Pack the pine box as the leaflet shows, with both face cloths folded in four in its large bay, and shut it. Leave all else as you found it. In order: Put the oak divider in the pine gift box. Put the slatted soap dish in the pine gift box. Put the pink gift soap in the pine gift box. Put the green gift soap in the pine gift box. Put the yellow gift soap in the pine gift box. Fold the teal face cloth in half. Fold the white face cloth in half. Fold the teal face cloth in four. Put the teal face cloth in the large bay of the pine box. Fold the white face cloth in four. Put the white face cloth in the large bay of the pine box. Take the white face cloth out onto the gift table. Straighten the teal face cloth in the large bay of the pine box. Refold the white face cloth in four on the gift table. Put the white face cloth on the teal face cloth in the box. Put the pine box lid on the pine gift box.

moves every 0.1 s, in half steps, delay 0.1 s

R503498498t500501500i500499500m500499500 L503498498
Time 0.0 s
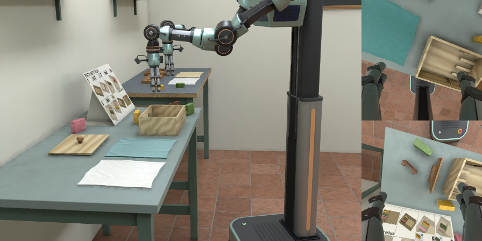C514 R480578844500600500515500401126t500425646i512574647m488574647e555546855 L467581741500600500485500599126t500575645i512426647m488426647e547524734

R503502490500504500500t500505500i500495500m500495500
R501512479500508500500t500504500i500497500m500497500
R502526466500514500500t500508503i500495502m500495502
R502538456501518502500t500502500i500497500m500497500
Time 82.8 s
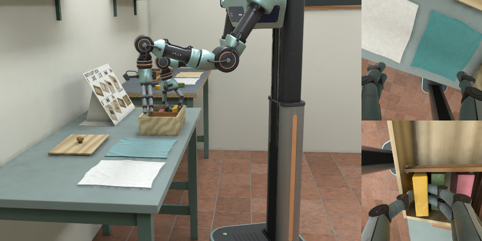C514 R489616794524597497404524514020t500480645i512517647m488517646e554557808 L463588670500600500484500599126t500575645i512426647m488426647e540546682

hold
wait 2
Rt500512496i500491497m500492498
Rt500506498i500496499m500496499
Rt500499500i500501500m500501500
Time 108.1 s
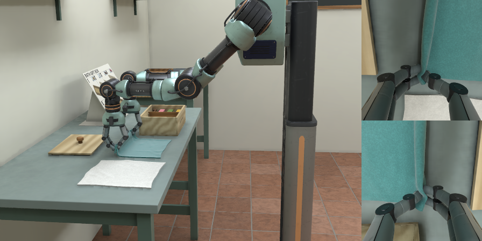C514 R441627723499600492401500514000t500493643i512509644m488508644e521565726 L432628674502600509599499486000t500508643i512492645m488491645e506562645

R517478499488500501500 L524478495513500497500
R521480501488500501500 L525478496516500498500
R523482500488500501500 L526482495516500498500
R525484496488500501500 L526484495515500496500
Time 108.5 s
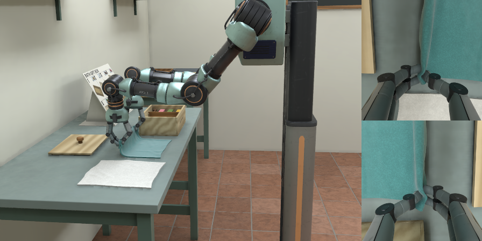C514 R445623723497599484401500514000t500493643i512509644m488508644e525569727 L437623673503598520599500486000t500508643i512492645m488492645e512568642

R526484495488500501500 L527486492515500496500
R526486498488500501500 L527488492513500497500
R527490499488500501500 L527490492512500499500
R526492498488500501500 L527492492512500499500
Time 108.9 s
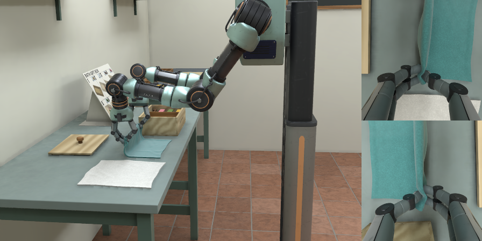C514 R450620722496597475401500514000t500493643i512509644m488508644e531573729 L442620672505595530599500486000t500508643i512492645m488492645e516572638

R523494497 L524496495509500498500
R519498498494500499500 L516496498506500498500
L510498500
hold
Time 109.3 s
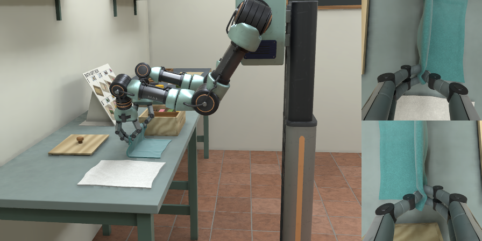C514 R454619721496595470401500514000t500493643i512509644m488508644e535576730 L446620671505594535599500486000t500508643i512492645m488492645e520575636

R503498500 L503498500
hold
hold
R507500500498500501500 L508498497503500500500
R513500497 L515500496504500499500
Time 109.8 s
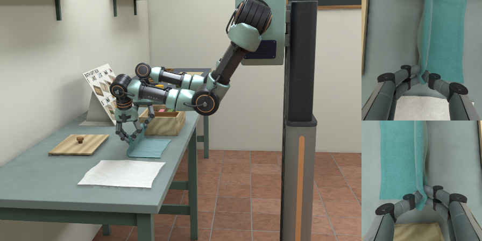C514 R455619721496595470401500514000t500493643i512509644m488508644e535576730 L446620671506593535599499486000t500508643i512492645m488492645e521576636

R520502497496500501500 L524504495504500499500
R525504496494500502500 L528506494504500499500
R528506497496500501500 L528508494504500499500
R526506495496500501500 L526508495504500499500
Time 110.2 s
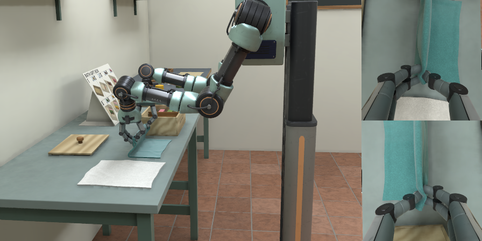C514 R458620721495594467401500514000t500493643i512509644m488508644e539578730 L451621671506592538599499486000t500508643i512492645m488492645e525578634

R526510495 L526510495
R525512496 L525510496
R522512496 L523512497
R523514497 L523514497
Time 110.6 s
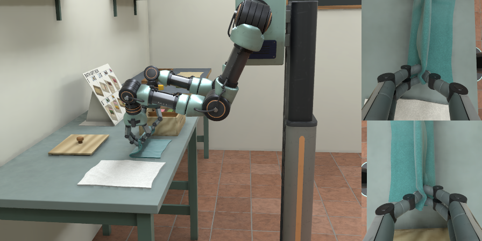C514 R464623720495594465401500514000t500493643i512509644m488508644e544580730 L456623670506591540599499486000t500508643i512492645m488492645e530580633

R523516497 L524518495
R522520496 L524520495
R518520497 L520520497
R519522498 L517520499
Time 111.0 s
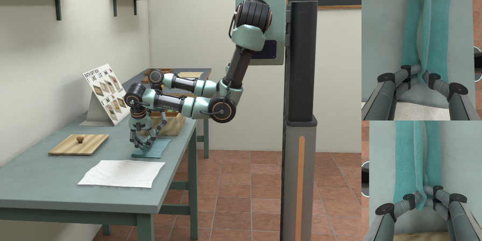C514 R468627719495594465401500514000t500493643i512509644m488508644e549582728 L461627669507591540599499486000t500508643i512492645m488492645e535582633

R516516501 L512516499
R508510501 L509510498
R506504501 L506504498
R503500500
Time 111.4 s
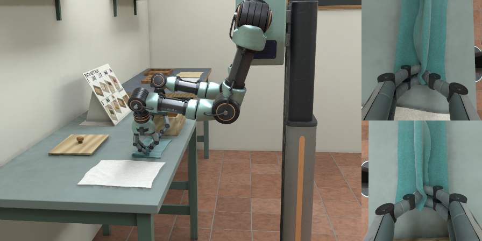C514 R471631719495594465401500514000t500493643i512509644m488508644e552583728 L463631669507591540599499486000t500508643i512492645m488492645e538583632

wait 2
R500496500 L500496500
R497492502 L497492500
R494490502 L493490500
R491490502 L490490500
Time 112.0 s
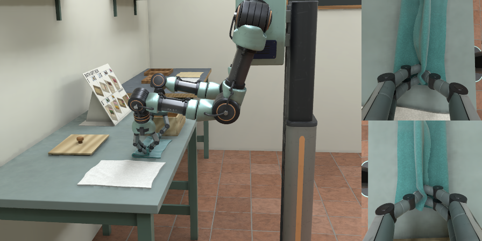C514 R470630719495594465401500514000t500493643i512509644m488508644e552583728 L463630669507591540599499486000t500508643i512492645m488492645e537583633

R488492501 L487492500
R488494501 L486496501
R491496502 L488498501
R494498502 L496500501
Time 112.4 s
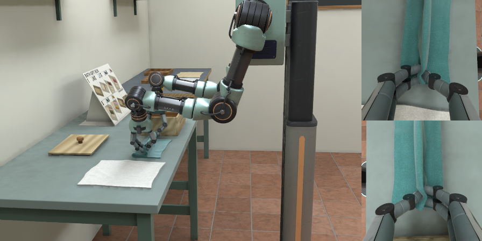C514 R468629719495594465401500514000t500493643i512509644m488508644e549582729 L460629669507591540599499486000t500508643i512492645m488492645e534582633

R498500501
hold
hold
R509498498 L506498498
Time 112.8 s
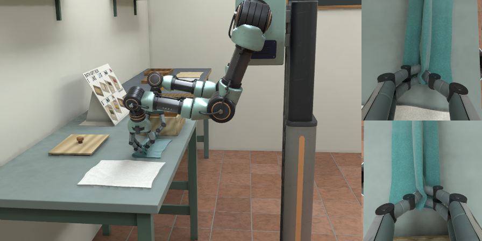C514 R467629719495594465401500514000t500493643i512509644m488508644e548582729 L459629669507592540599499486000t500508643i512492645m488492645e533582633

R513500497t500509496i500493497m500493497 L510498497t500490496i500508497m500508497
R515500496t500495501i500504501m500504501 L513500497t500504500i500496500m500496500
R514498499t500490503i500507502m500508502 L514500499t500508502i500493501m500493501
R513498500t500480503i500517502m500517502 L513498497t500518502i500483501m500483501
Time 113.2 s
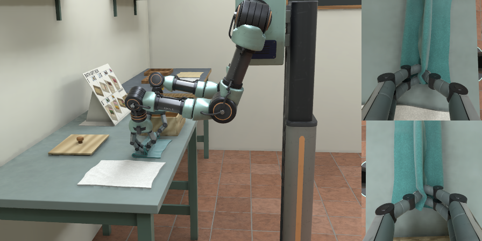C514 R469629719495594465401500514000t500492643i512509645m488509645e550582729 L461630669507591540599499486000t500508643i512491645m488491645e535582632

R513498500t500489502i500508501m500509501 L515496496t500511502i500491501m500491502
R513498497t500489500i500511500m500511500 L515496496t500512501i500489501m500489501
R513498497t500498500i500503500m500503500 L515498496t500504500i500496500m500496500
R513498497t500490500i500511500m500511500 L513498497t500510500i500489500m500489500
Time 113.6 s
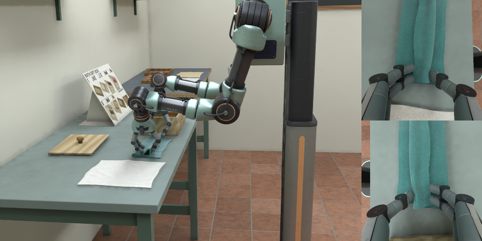C514 R471629719495594465401500514028t500476646i512521646m488522646e552583728 L463629668507591540599499486027t500523646i512479647m488479647e538583632

R513498497t500485500i500515500m500515500 L513498500t500515500i500485500m500485500
R509500498i500514500
hold
Rm500504500 Lm500496500
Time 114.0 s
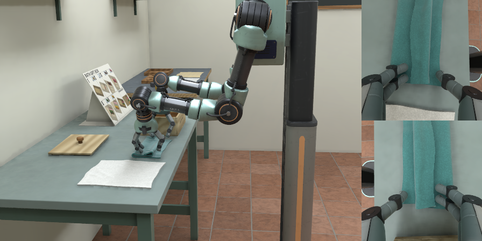C514 R473629719495594465401500514055t500463646i512535647m488535646e554583728 L465629668507591540599499486055t500537646i512465647m488465647e540583633

Li500498500
hold
R504500499 L504502499
R506502498 L507504500
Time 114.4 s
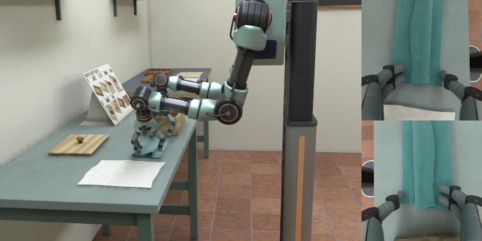C514 R473629719495594465401500514062t500460645i512539646m488539646e554583728 L465629668507591540599499486062t500540646i512461647m488461647e540583633

R512502499 L513504497
R514500499497500500500 L515500496501500502500
R517500499 L518500497503500500500
R519500498 L519500495
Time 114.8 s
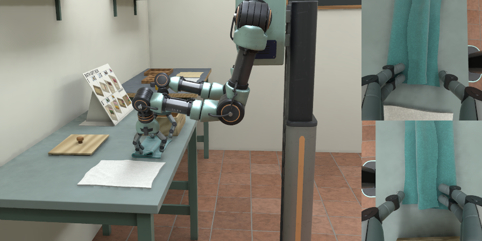C514 R475630718495593464401500514062t500460645i512539646m488539646e556584728 L467630668506591540599499486062t500540646i512461647m488461647e542584632

R518498497498500501500 L518498497503500500500
R518498497496500501500 L518498497504500499500
R519500495 L518500497
R518498497497500500500 L516500498
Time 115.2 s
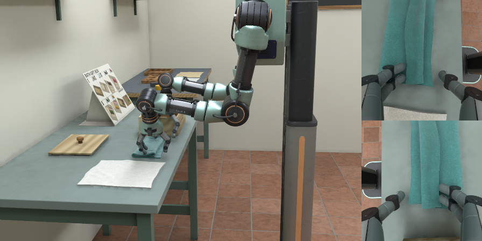C514 R478630718495593463401500514062t500460645i512539646m488539646e559585728 L471630667506590542599499486062t500540646i512461647m488461647e545585631

R518498497 L517498499503500500500
R520498497498500501500 L519496498
R519498495498500501500 L519496498
R518498497 L519498498502500499500
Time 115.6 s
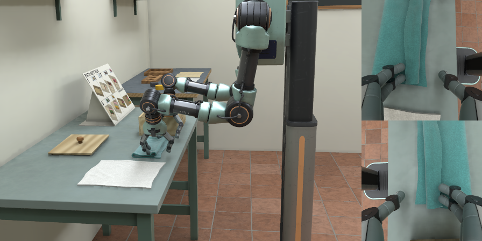C514 R482630717495592461401500514062t500460645i512539646m488539646e563585727 L474630667506590544599500486062t500540646i512461647m488461647e549585630

R517498499 L518498497
R517498499498500501500 L518498497
R516500498 L513498497
R512498499 L509498498
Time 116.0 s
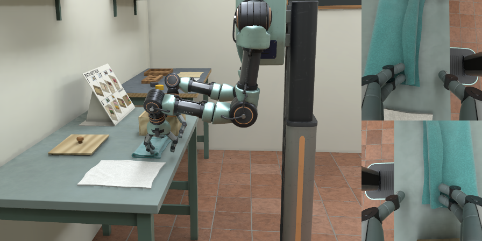C514 R486630717494592460401500514062t500460645i512539646m488539646e567586727 L478630667507589544599499486062t500540646i512461647m488461647e552586630

hold
hold
hold
hold
L503498500
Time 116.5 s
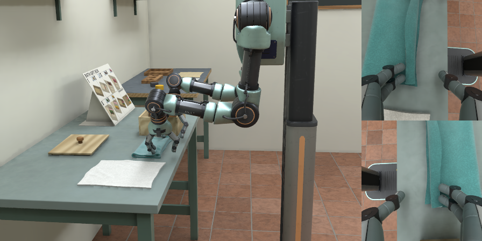C514 R487630717494592460401500514062t500460645i512539646m488539646e568586727 L479630666507589544599499486062t500540646i512461647m488461647e553586630

hold
R504498499 L504498499
R506498498 L507498500
R510500497499500498500 L510498497503500500500
R513500497 L513500497
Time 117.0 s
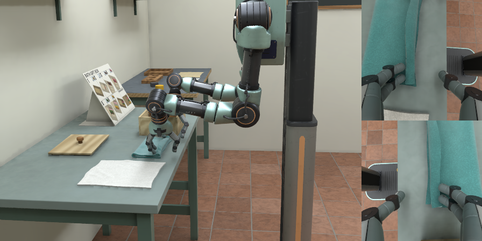C514 R487630716494591460401500514062t500460645i512539646m488539646e568586727 L480630666507589545599499486062t500540646i512461647m488461647e554586630

R516498498 L516502498
R518498497498500501500 L517502499
R518500497 L517500499
R516500498 L516498498
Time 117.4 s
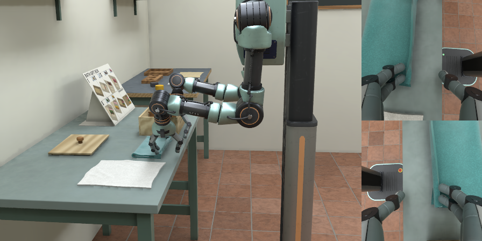C514 R491630716494591459401500514062t500460645i512539646m488539646e571586726 L483631666507589545599499486062t500540646i512461647m488461647e557586629

R514498499 L516500498502502499500
R516500498 L516502498
R516500498 L515500496
R510500497498500501500 L513496497
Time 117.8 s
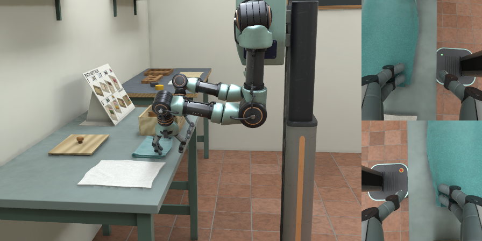C514 R494630716494591459401500514062t500460645i512539646m488539646e574586726 L486631666508589546599499485062t500540646i512461647m488461647e560586629

R506500498 L509496498
R504500499
hold
hold
R502498499
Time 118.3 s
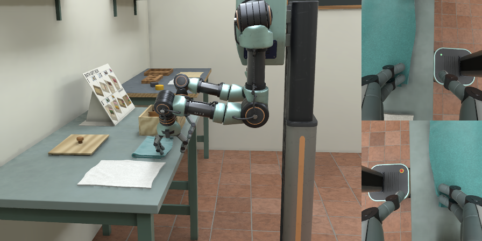C514 R495631715494591458401500514062t500460645i512539646m488539646e576586726 L487631665508588546599499485062t500540646i512461647m488461647e561586629

hold
R512498499 L504494499
R522496496497500500500 L506486501
R519484498496500501500 L505476496
R508468501496500501500 L500466490498500501500
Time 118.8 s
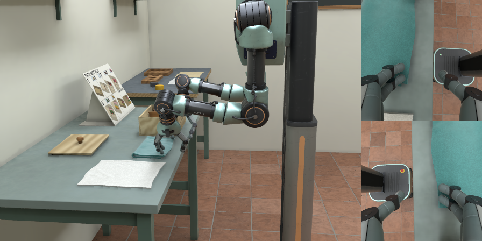C514 R497630715494590458401500514062t500460645i512539646m488539646e578586725 L487630665508588546599499485062t500540646i512461647m488461647e561586629

R498460504 L489466486
R488460507497500500500t500502500i500498500m500498500 L481470485t500498500i500502500m500502500
R473468508t500503500 L472476486t500496500i500503500m500503500
R461478512t500502500 L466482488t500498500i500502500m500502500
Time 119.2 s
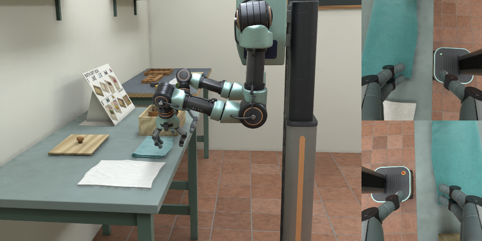C514 R497623716494589455401500514062t500460645i512538646m488539646e577586728 L485623663507589545599499486062t500540646i512461647m488461647e558586627

R458488514t500505500i500496500m500496500 L464488492t500495499i500504499m500504499
R458490514t500502500i500498500m500498500 L464490492t500498500i500502500m500502500
R457490513t500503500i500498500m500498500 L465492494t500496500i500503500m500503500
R457490513t500509498i500493499m500493499 L465492494498498501500t500499500i500501500m500501500
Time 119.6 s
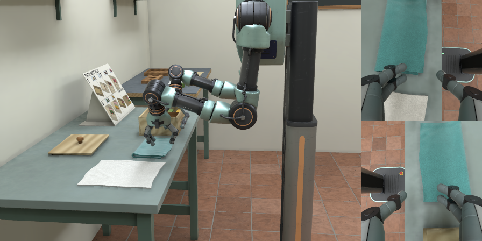C514 R487620718494589455401501514054t500464646i512535647m488536646e567586732 L477620661507589545599499485054t500536645i512465646m488465646e549586623

R455492514501500502500t500501500i500499500m500499500 L464492495t500497500i500503500m500503500
R453492514t500506499i500495499m500495499 L462492496t500499500i500502500m500502500
R454492512t500498501i500500501m500500501 L459492499t500497500i500503500m500503500
R455492514t500500501i500499501m500499501 L456492498498500501500t500499500i500501500m500501500
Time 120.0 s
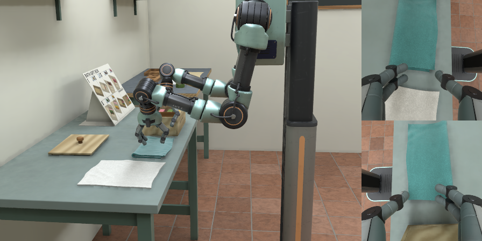C514 R477618721494589455401500514047t500468645i512532646m488532646e557585736 L469619660507589545599499486049t500533645i512467646m488467646e541585622

R457494513503500500500 L454492500t500497500i500502500m500502500
R458494512i500499500m500498500 L456492501497500500500t500499500
R457492510503500500500 L456494501t500497500i500502500m500502500
R458494512503500500500 L457496503497500502500t500501500i500501500m500501500
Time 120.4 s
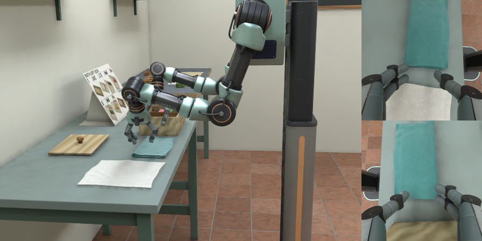C514 R467617724494590456401500514046t500468646i512531647m488531647e547582738 L459618660507590543599499486045t500531645i512469647m488469647e531582622

R464496509503500500500 L462498503497500502500t500501500
R476498505503500500500 L474498502t500501500
R488498501 L488498501
hold
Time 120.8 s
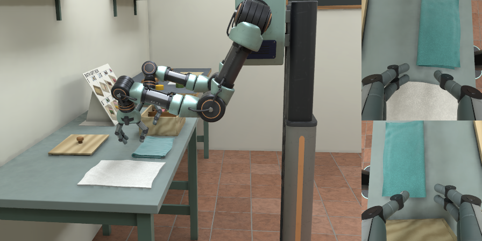C514 R459617726495591458401500513045t500468646i512531647m488530647e540578739 L450618660507591542599499486045t500531645i512470647m488469647e524579624

L503498500
hold
hold
B500505500
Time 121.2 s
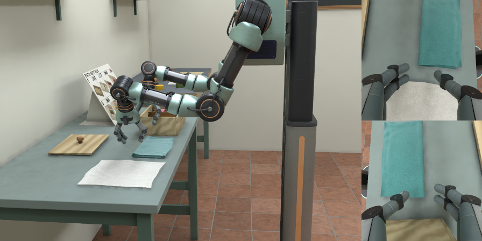C514 R459617726494591458401500513045t500468646i512531647m488530647e539578739 L450617660507591542599499486045t500531645i512470647m488469647e523579624

B500515500
B500527500
B500539500
B500549500
